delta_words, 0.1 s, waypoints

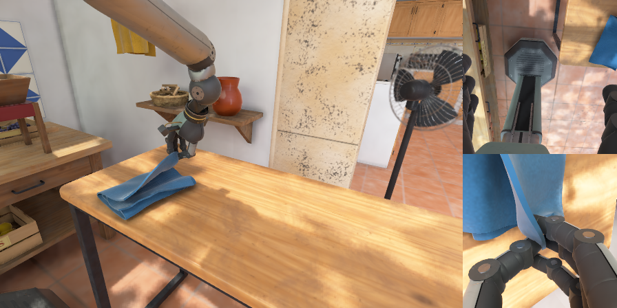R -149 289 678, -38 86 33, -67 -50 54, 0, tips 0 -6 145, 23 -3 144, 0 10 148, -23 -5 143. L -504 -153 847, 0 100 0, 85 0 -52, 126, tips 0 76 145, 23 -74 147, 0 -74 147, -23 -74 147. Camera 1154, 1 39 92, 100 -2 0

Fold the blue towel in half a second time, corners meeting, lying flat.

R left 24 up 27 away 6 tipnear 2 ccw 7 tipright 6t500514493i500499499m500488495r500500500 L right 0 tipaway 0
